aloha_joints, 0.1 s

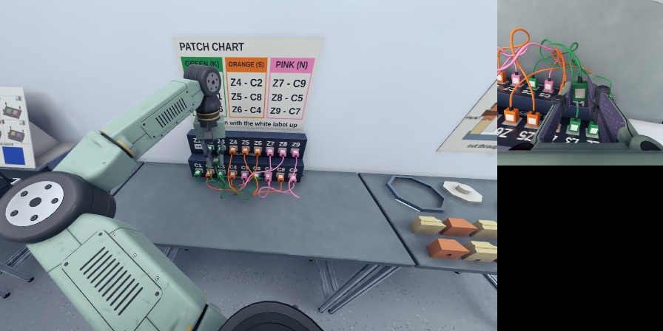R joints -83 107 71 93 71 107 139, 638 269 1021, -1 -1 -100, -41 91 -1, 24. Torso joints 618. Base. Camera 238 26 1359, 75 23 -62, 30 -95 0
[-1.444, 1.865, 1.243, 1.629, 1.233, 1.869, 2.429, 0.20, 0.618, 0.000, 0.000, 0.000]

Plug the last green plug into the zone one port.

[-1.398, 1.848, 1.253, 1.502, 1.296, 1.892, 2.712, 0.00, 0.618, 0.000, 0.000, 0.000]
